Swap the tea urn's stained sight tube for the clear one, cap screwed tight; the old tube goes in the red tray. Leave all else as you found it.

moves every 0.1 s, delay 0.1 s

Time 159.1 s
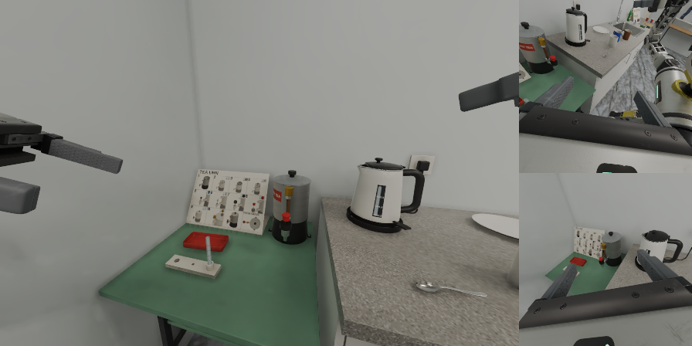C514 R570491305470528591594492533110e625538251 L455512293590539520522499403110e372546249 E505514

R500484500e500484500 L500484500e500484500
R500485500e500484499 L500485500e501486501
R500482500e500482499 L500482500e500483500
R500481500e500481500 L501481500e500480499
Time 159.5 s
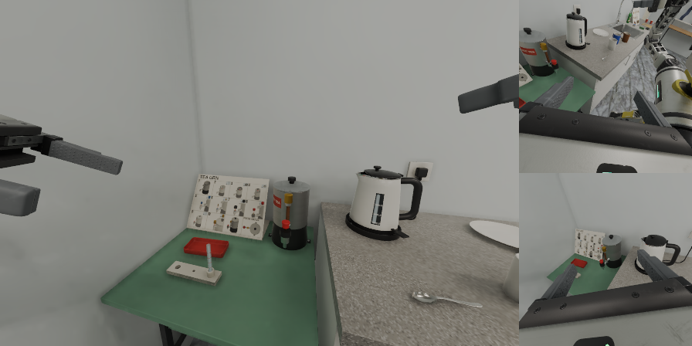C514 R570492305470528591594492533110e625538251 L455513293590539520522499403110e372547249 E505514

R500481500e500481500 L500480500e500481500
R500480500e500479500 L500480500e500479500
R500478500e500478500 L500479500e500479500
R500479500e500479499 L500479500e500480501
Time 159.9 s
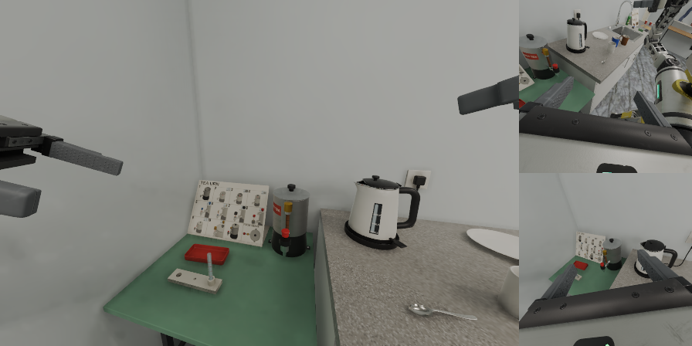C514 R570492305470528591594492533110e625537251 L455513293590539520522499403110e372546249 E505514

R500482500e500482499 L500482500e501483501
R500482500e500482500 L500482500e500482500
R500481500e500481500 L500481500e500481500
R500483500e501482498 L500483500e501485503
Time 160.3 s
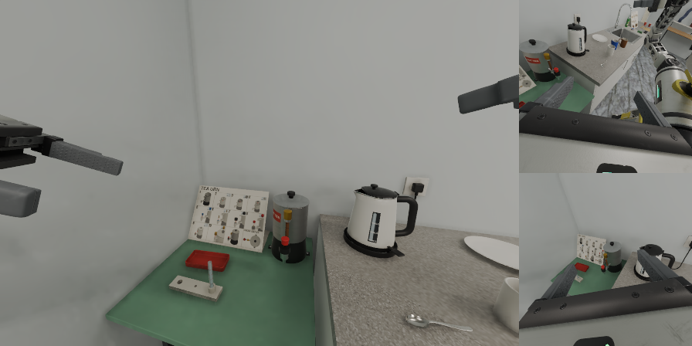C514 R570492305470528591594492533110e625538250 L455513293590539520522499403110e372547249 E505514

R500488500e502486494 L500488500e503493507
R500493500e502492496 L501493500e502497505
hold
hold
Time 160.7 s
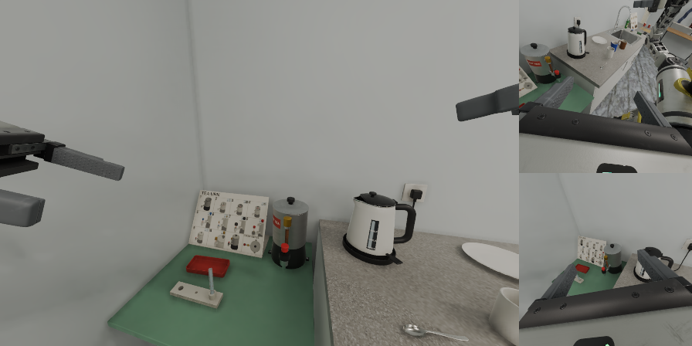C514 R570494305470528591594492533110e625539249 L455515293590539520522499403110e373550251 E505514

L499500500
hold
hold
R498508503497501500460 L500511504497500502460
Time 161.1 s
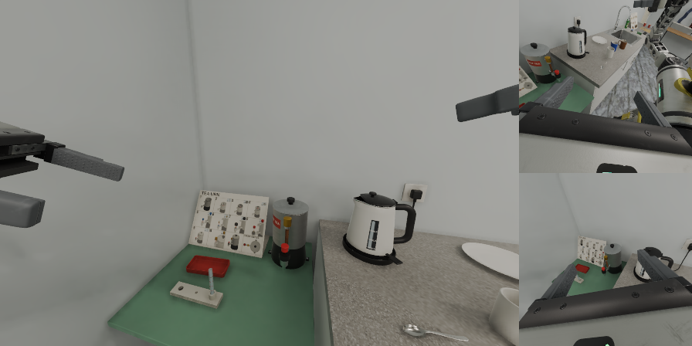C514 R570494305470528591594492533110e625539249 L455515293590539520522499403110e373549251 E505514

R497519506493503499460 L500524509494500504460
R495530510489505499460 L500538515491501507460
R494538513486506499474 L500548517489501509464
R493543514484506499500 L499554516488500510500
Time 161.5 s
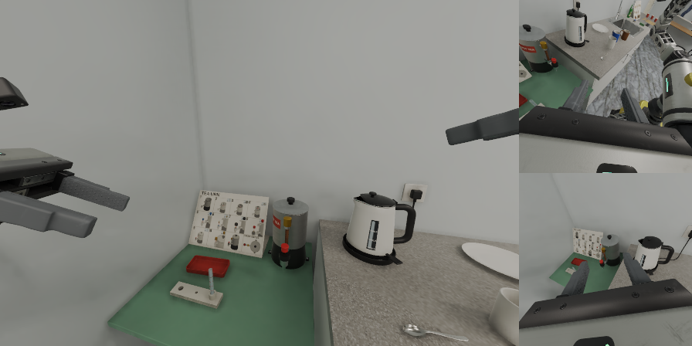C514 R568504308475539589596495529049e625539250 L455527298587548515522491403045e373551252 E505514

R493544514484506499500 L498555515489500510500
R493544513484507498500 L499551523492496509500
R493544513483507498500 L501545533495490509500
R493543513483507499500 L505540540498487509500
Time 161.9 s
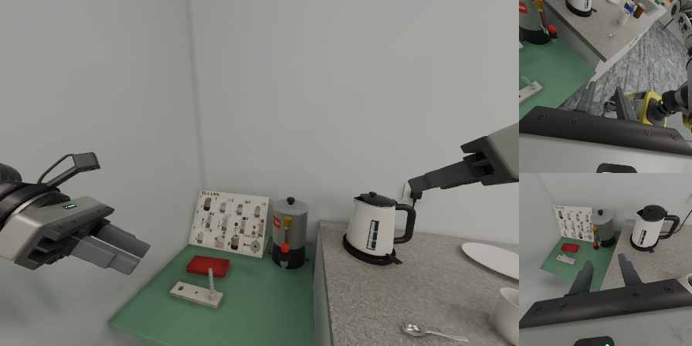C514 R565523314485560579598499520046e623541256 L455550307579561510528480406034e374554252 E505514

R493543513483507499500 L510536544501485508500
R493543512484506498500 L516531546503485508500
R493543512484506498500 L521526546504485509500
R493542512484507499500 L528520545507485508500
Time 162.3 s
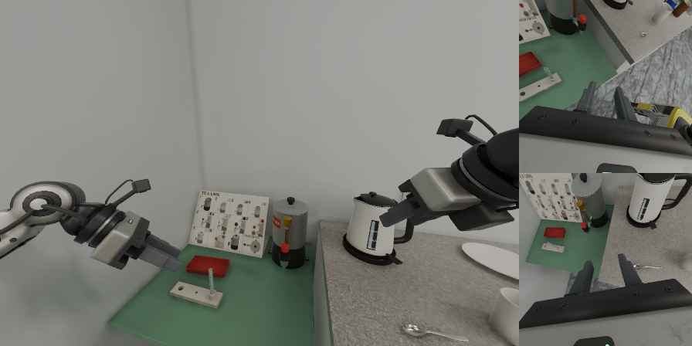C514 R562542320493578562599500510046e618544264 L460566326566570526548486414034e379561263 E505514

R493539511485506499500 L534514543508485507500
R495530508489505499500e502481500 L540508538507485507500
R497520506492503499500e505478496 L545504530506485506500
R500509502496502500500e501492500 L549503519501487504500
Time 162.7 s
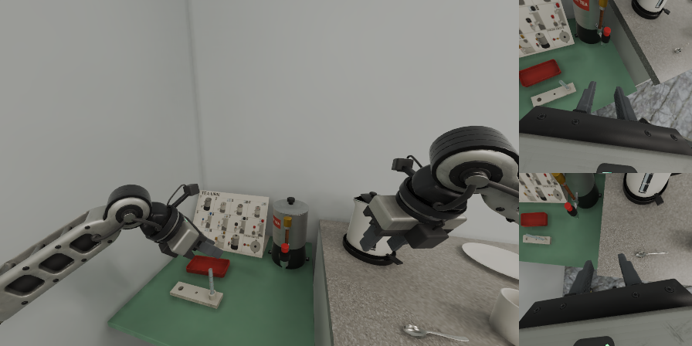C514 R559557324500589546600500501046e615544268 L476572343550574545566500425034e393567281 E505514

L549506511496489503500
L540506506495491502500
L528504502497494502500
L514501501499497501500
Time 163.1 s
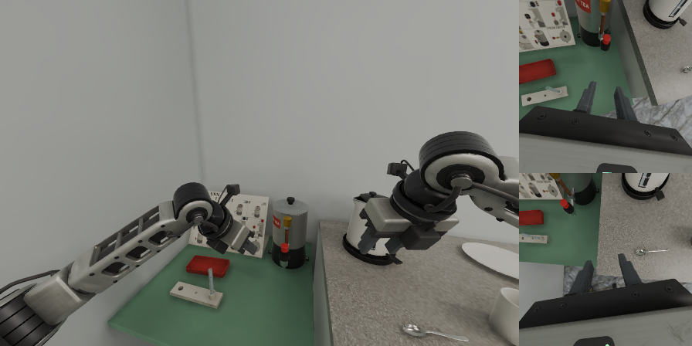C514 R559559324500590544600500500046e615542269 L495575347539579548577500436034e415567297 E505514

hold
hold
hold
E500502
E500519
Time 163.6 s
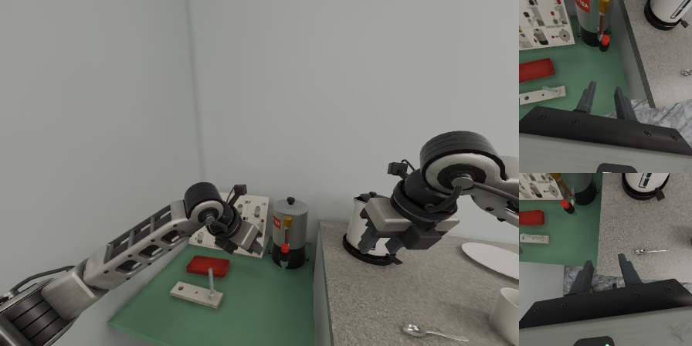C515 R559559324500590544600500501046e615542269 L497575347539579548578501437034e417567297 E505515

E501547
E501575
E501589
E501581
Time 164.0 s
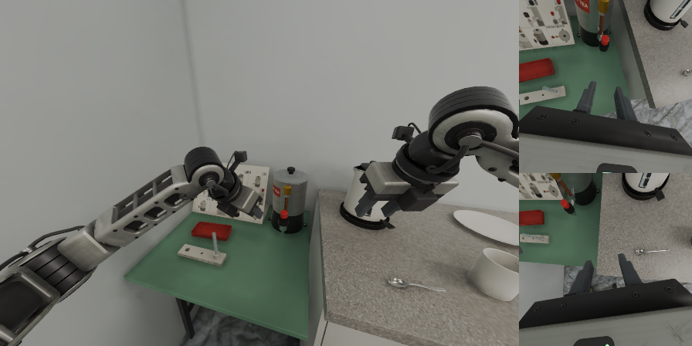C529 R559552325500590544600500500046e615536269 L497569348539579548577500437034e417561298 E505529

E501553
hold
hold
hold
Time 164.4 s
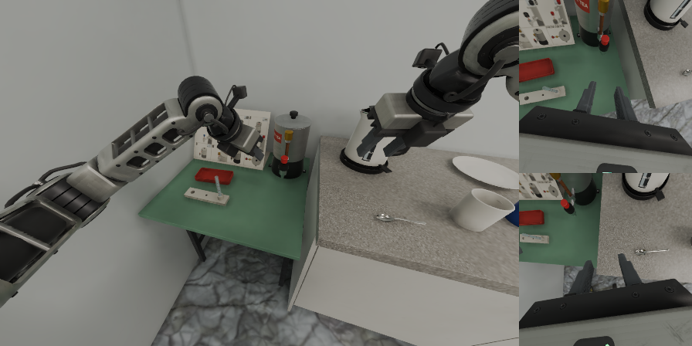C540 R560548327500590544600500500046e615531270 L497565350539579548577500436034e417557300 E505540

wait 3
B500500501
B502500507
B506500519
B510500533
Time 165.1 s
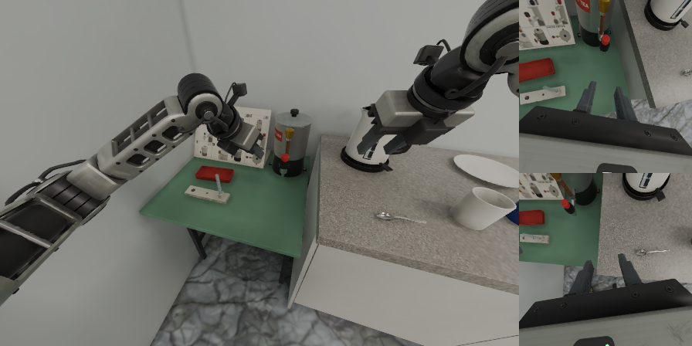C540 R560548327500590544600500500046e615531272 L497565350539579548577501436034e416557300 E505540

L499501501 B514501546
R499500501 B517501556
R498500501 L498500500 B520501565
L499500500499499500500 B521501571
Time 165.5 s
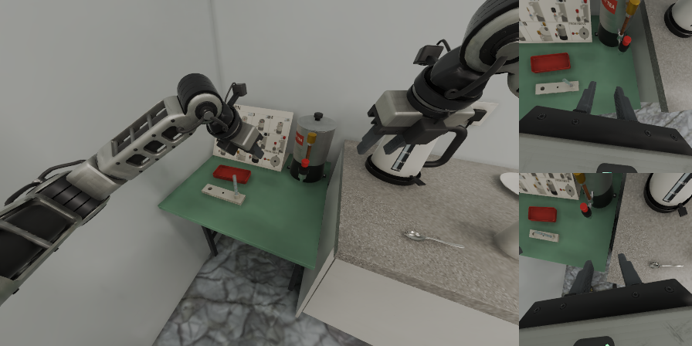C540 R559548327500590544600500500046e615531270 L497565350539579548577501436034e417557300 E505540

B522502574
L500500500500500500500 B522502574
L499500500 B521501571
B520501566
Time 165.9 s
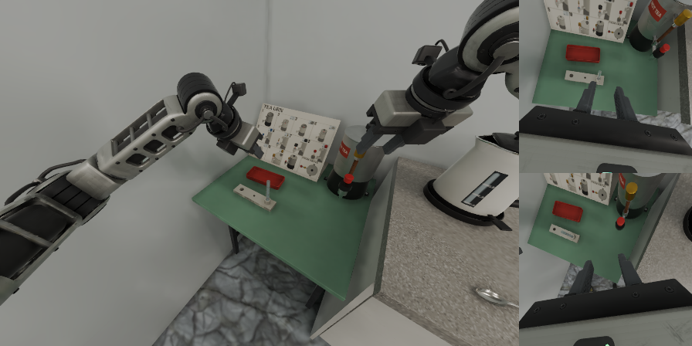C540 R559548327500590544600500500046e614531275 L497565350539579548577500437034e415556299 E505540

B518501558
B515501549
L501500500 B511500537
B507500524
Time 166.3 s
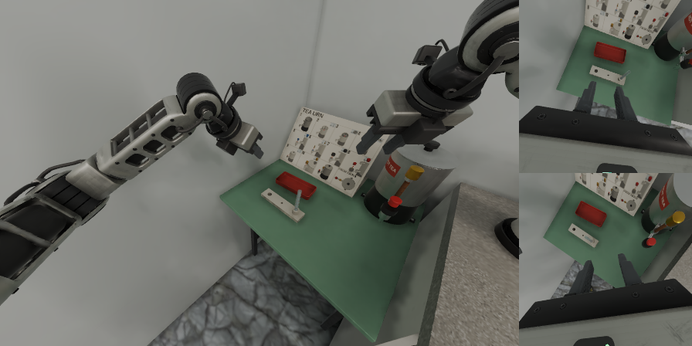C540 R559548327500590544600500500046e615531270 L497565350539579548577500437034e417556300 E505540

R502500499 B503500510
R502500499 L502500499 B502500496
B505500482
L501500500 B509500468
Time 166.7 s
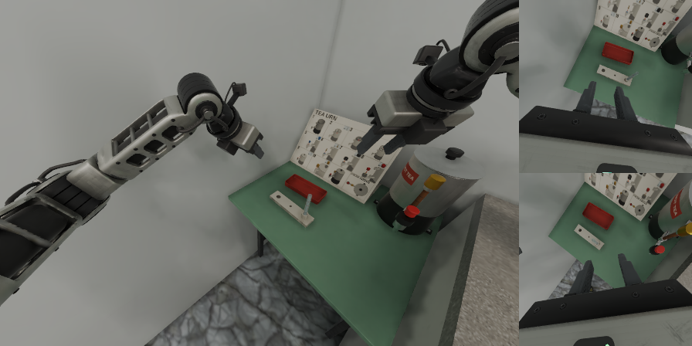C540 R560548327500590544600500500046e615531270 L498565350539579548577500437034e418557301 E505540

R501501500 L501500502 B513500456
R501500500 L501500501500501500500 B516499445
B519499437
R501500500 B521499430
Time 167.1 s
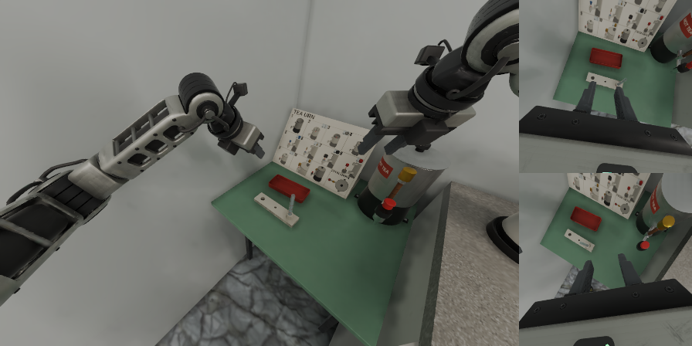C540 R560548326500590544600500500046e616531270 L498565350539579548577500436034e418556301 E505540

L501500500 B522499427
L501500500 B522498426
B521498428
B520498432
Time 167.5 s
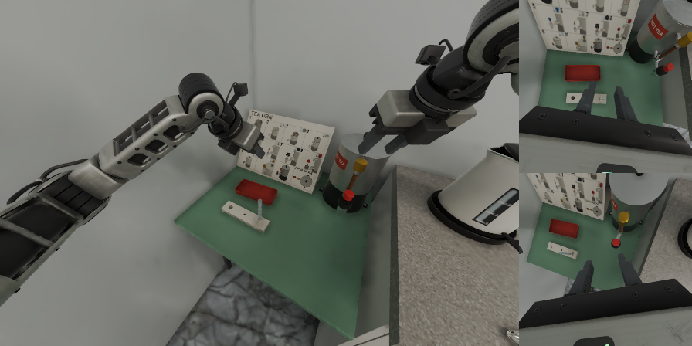C540 R560548326500590544600500500046e616531270 L498565350539579547577500436034e418556301 E505540

B518499439
B515500449
B511500460
L498499499 B508499472
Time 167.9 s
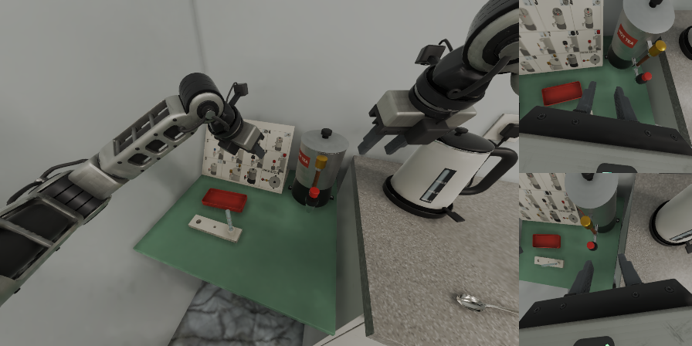C540 R560548326500590544600500500046e616531269 L498565350539579547577500436034e419556302 E505540

R499500500 B504500486
L499500500
hold
R499499500
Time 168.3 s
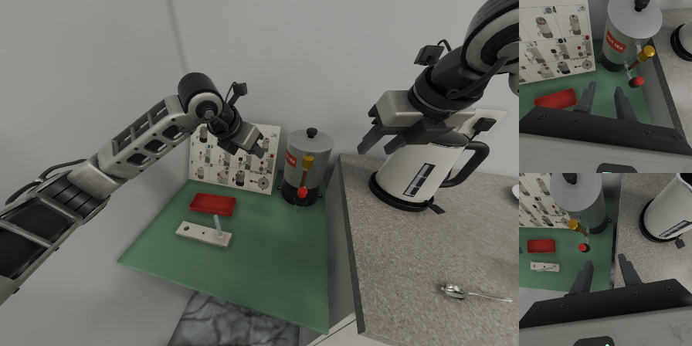C540 R560548327500590544600500500046e615531270 L498565350539579547577500436034e417556300 E505540

hold
hold
hold
R495503508497502500500e494495507 Le500500500
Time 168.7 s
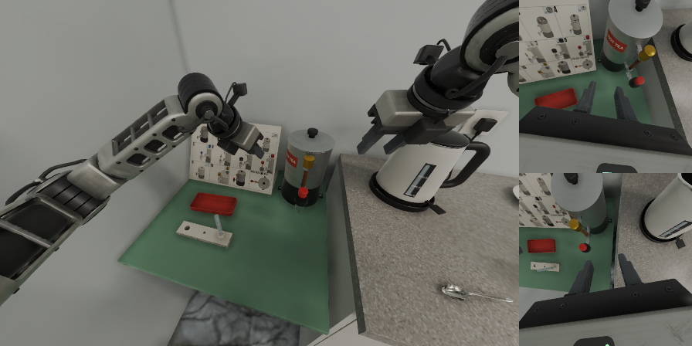C540 R560548327500590544600500500046e615531270 L498565350539579547577500436034e417556300 E505540

R490507517494504501500e488492515
R484510527490505501500e477493526
R479513534487507502500e468490532
R476514538486508502500e462488533
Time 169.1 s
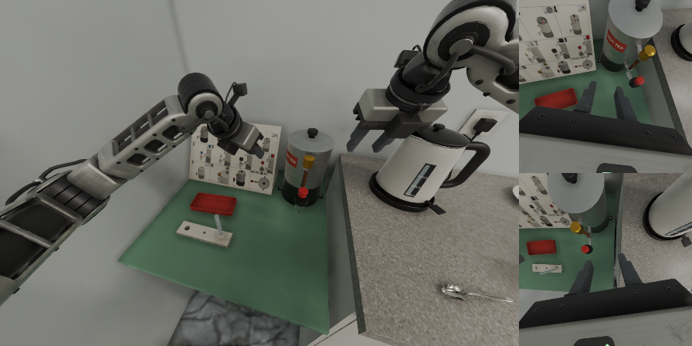C540 R556551333501593536600501495046e609529277 L498565350539579548577500436034e417556301 E505540

R476513539487509502500
R478513538487508502500
R479513536488507502500
R480512532489507501500
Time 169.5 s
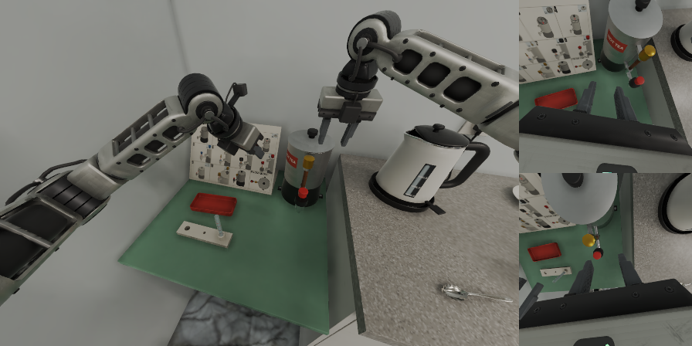C540 R546557350501599515598501482046e591525291 L498565350539579548577500436034e417557300 E505540

R483512527491506501500
R489512518494504501500
R495512508
R499509503
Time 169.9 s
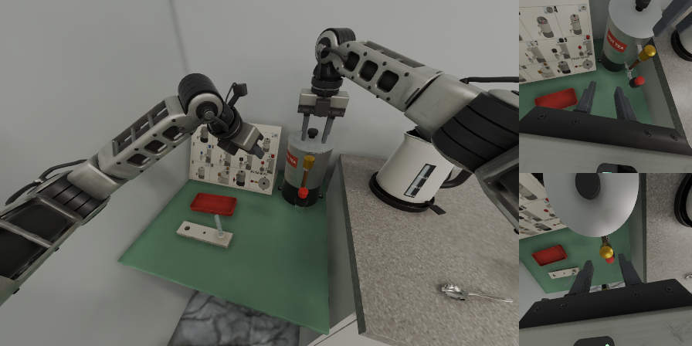C540 R539562361500600500596500474046e570524298 L498565350539579547577500436034e418557300 E505540

R500504501
R500502501
hold
R500500500
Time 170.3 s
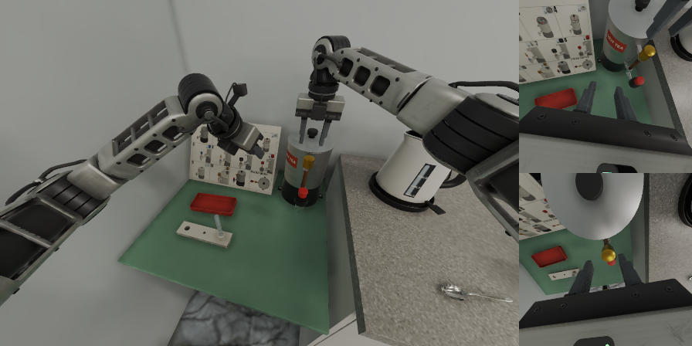C540 R538565362500600500596500474046e569525299 L498565350539579547577500436034e417557300 E505540

hold
R500500500500500500503
R500502499500502500500
R500506498500506500495
R501509497500509500500
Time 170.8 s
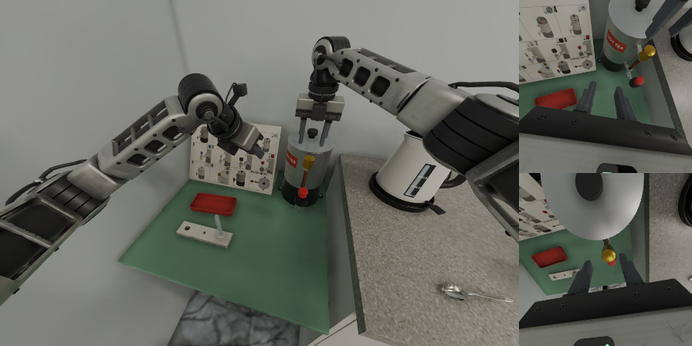C540 R538565362500600500596500473049e570525299 L498565350539579547577500436034e417557300 E505540

R501512496500512500500
R500513495500513500500
R501514495500513500500
R501516497500509500500
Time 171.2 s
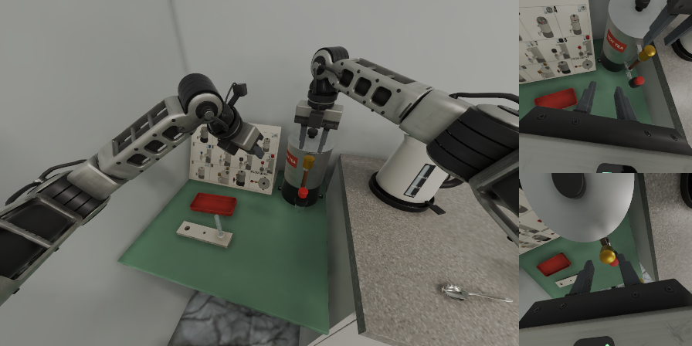C540 R538570360500600500590500457044e573528298 L498565350539579547577500436034e417557300 E505540

R500520499500504500500
R500522500
R500520500
R500513499
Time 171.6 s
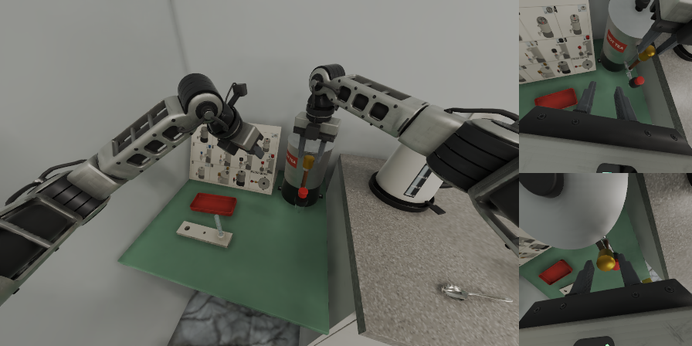C540 R539578360500600500586500449044e575533298 L498565350539579547577500436034e417557300 E505540

hold
hold
R500500500500500500460
R500500500500500500460
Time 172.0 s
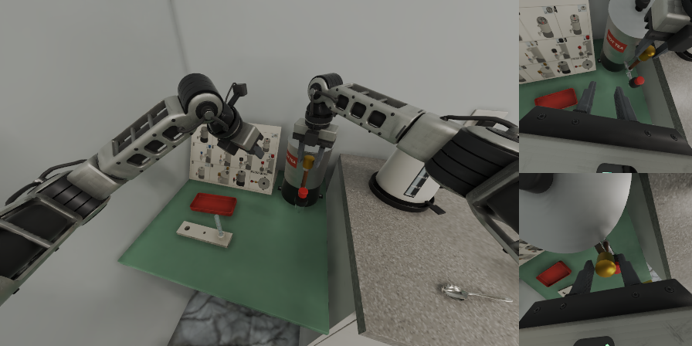C540 R539581359500600500586500449044e575535298 L498565350539579547577500436034e417557300 E505540

R500500500500500500460
R500500500500500500490
R500500500500499500490
R500500500500484500490
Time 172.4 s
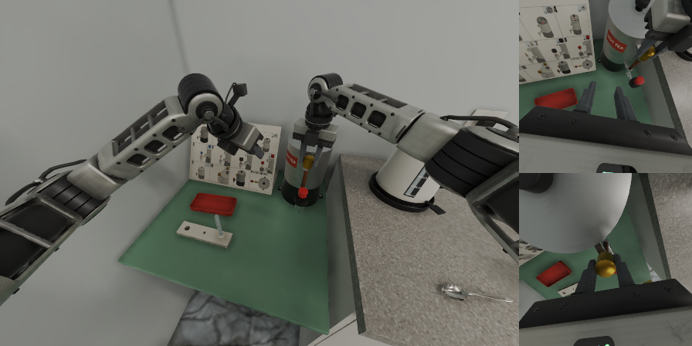C540 R539581359500600500586500450032e575535298 L498565350539579547577500436034e417557300 E505540

R500500500500463500500
R500500500499450500500
R500500500499446500500
R500500500500446500500
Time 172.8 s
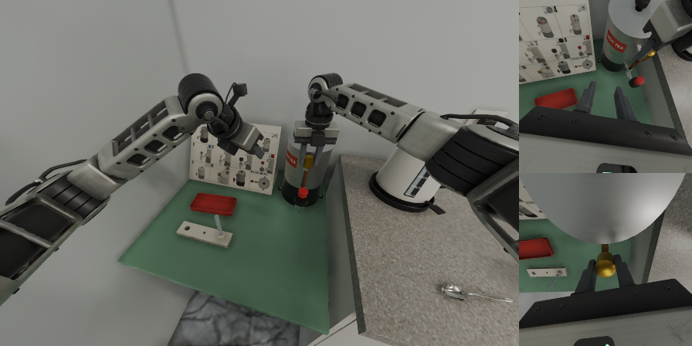C540 R538581359500600500599500513032e575534298 L498565350539579547577500436034e417557300 E505540

R500500500500447500500
R500500500500447500500
R500500500500447500500
R500500501500447500500
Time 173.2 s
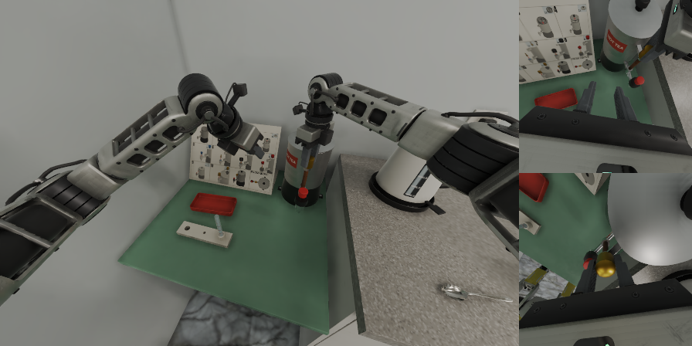C540 R538581359500600500560500580032e575533298 L498565350539579547577500436034e417557300 E505540

R500500501500446500500
R500500501500446500500
R501500501500447500500
R501500501500447500500
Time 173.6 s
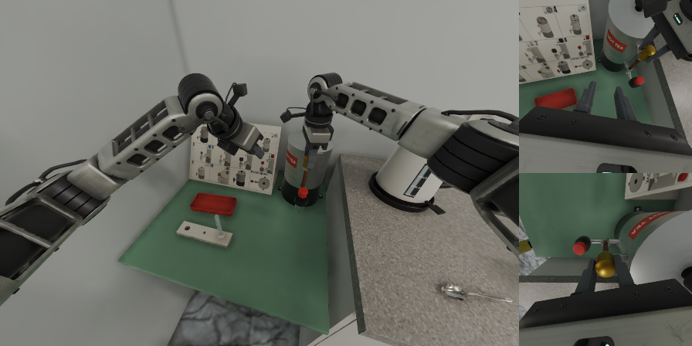C540 R538581359500600500494500600032e575533298 L498565350539579548577500436034e417557301 E505540

R501500501500447500500
R500500501500447500500
R500500501500447500500
R500500501500446500500
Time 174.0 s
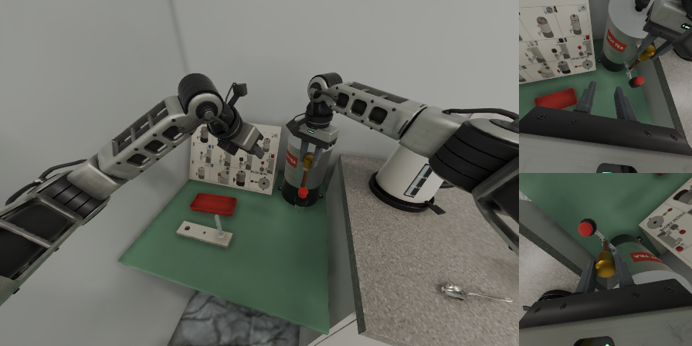C540 R538581359500600500418500557032e575532298 L498565350539579548577500436034e417557301 E505540

R500500501500446500500
R500500501500447500500
R500500501500448500514
R500500501500462500511
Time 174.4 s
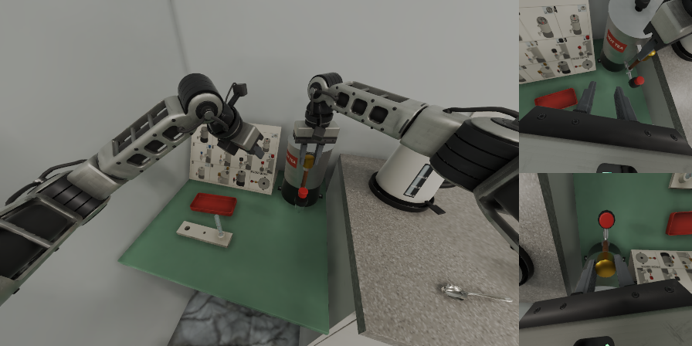C540 R538581359500600500402500481043e575531298 L498565350539579548577500436034e417557301 E505540

hold
R500499500500513500500
R500499500500538500500
R500500500500551500500
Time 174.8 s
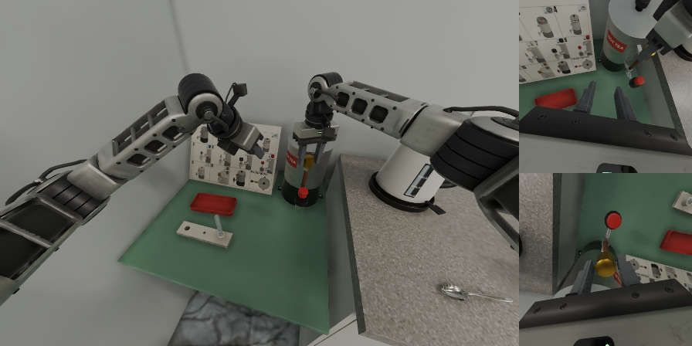C540 R539581359500600500401500484043e575531298 L498565350539579547577500436034e417557300 E505540

R500501500500555500500
R500500500500555500500
R500500500500554500500
R500500500500554500500
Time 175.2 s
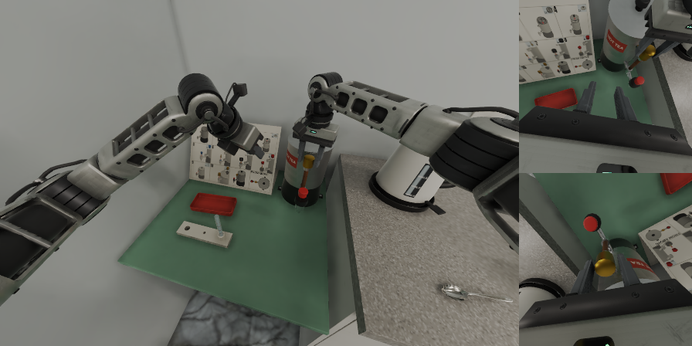C540 R538581359500600500421500561043e575531298 L498565350539579547577500436034e417557300 E505540

R500500500500555500500
R500500500500555500500
R500500500500554500500
R500500500500554500500
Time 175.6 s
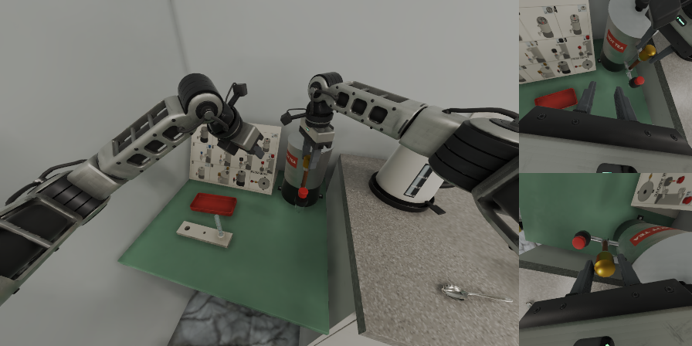C540 R539581359500600500501500600043e575532298 L498565350539579547577500436034e417557300 E505540

R500500500500555500500
R500500500500555500500e500506499
R500500500500554500500
R500501500500554500500
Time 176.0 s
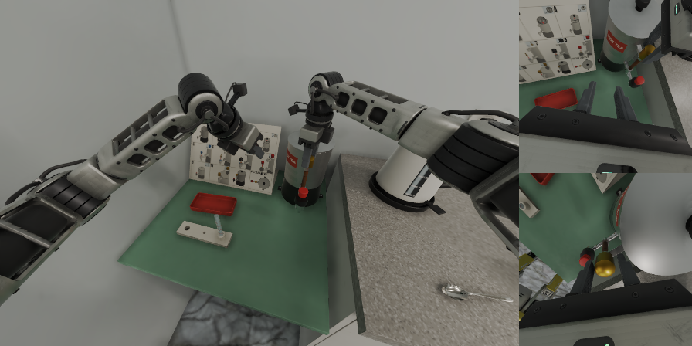C540 R539580360500600500566500575043e575533298 L498565350539579547577500436034e417556301 E505540

R500500500500555500500
R500500499500555500500
R500500500500554500500
R500500500500554500500
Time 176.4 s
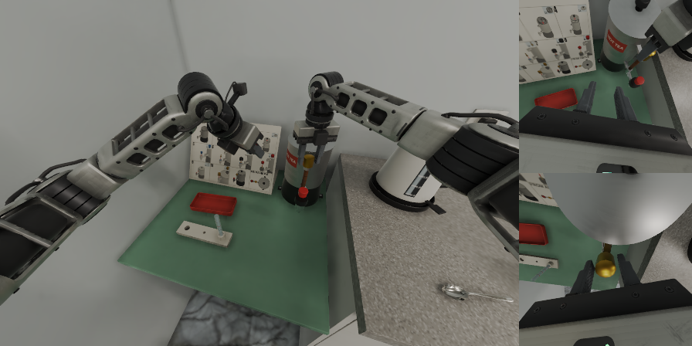C540 R538581359499600500600501502043e575534298 L498564350539579548577500436034e417556301 E505540

R500500500500555500500
R500500500500555500500
R500500500500554500500
R500500500500554500500
